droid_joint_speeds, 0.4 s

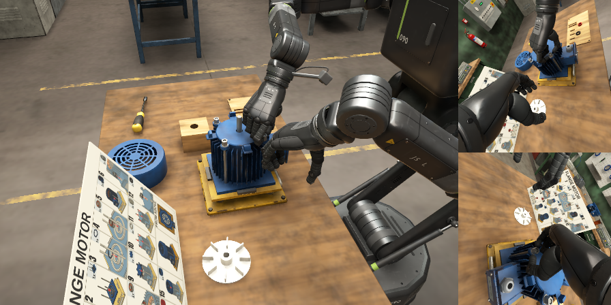R joints 87 10 -92 87 59 -58 35, 508 105 180, 9 -8 -99, 66 75 0, 11, tips 18 29 107, 17 65 108, 6 43 74, -10 40 66, -21 39 59. L joints 50 49 -24 95 82 -89 -28, 497 288 243, 0 0 -100, -57 82 0, 59, tips 15 -10 125, 21 -84 126, 4 -84 125, -13 -85 122, -28 -87 109. Torso joints 304. Base. Camera 720 756 702, -15 -76 -64, -98 20 -1

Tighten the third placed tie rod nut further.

[0.00, 0.00, 0.00, -0.01, 0.00, -0.01, 0.01, 0.96, 0.000, 0.013, 0.000, 0.003, -0.012, 0.000, 0.000, 0.000, 0.000, 0.000, 0.000, 0.000, 0.000, 0.000, 0.000, 0.00, 0.00, 0.00, 0.00, 0.00, 0.00, 0.00, 0.38, 0.000, 0.000, 0.000, 0.000, 0.000, 0.000, 0.000, 0.000, 0.000, 0.000, 0.000, 0.000, 0.000, 0.000, 0.000, 0.000, 0.000, 0.000, 0.000]
